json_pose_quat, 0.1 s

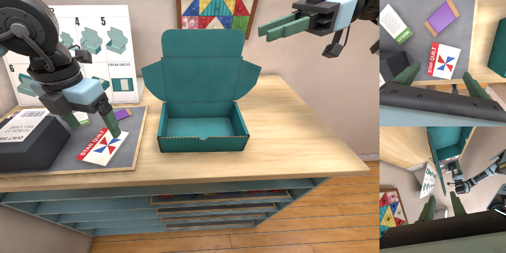R 594 -194 1094, 0 95 -32, -100 2 5, 36. L 487 210 927, 0 1 -100, -28 -96 -1, 103. Base. Head -3 46. Camera 232 -4 1182, 70 -4 -72, -5 -100 0
{"right": {"position": [0.594, -0.194, 1.094], "rotation": [0.400, -0.559, 0.590, 0.424], "gripper": 0.036}, "left": {"position": [0.487, 0.210, 0.927], "rotation": [0.004, -0.990, 0.142, 0.000], "gripper": 0.103}, "base": [0.000, 0.000, 0.000], "head": [-0.051, 0.800]}

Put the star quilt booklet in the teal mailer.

{"right": {"position": [0.595, -0.194, 1.093]}, "left": {"position": [0.486, 0.210, 0.903], "rotation": [0.000, -0.990, 0.142, 0.000], "gripper": 0.100}}
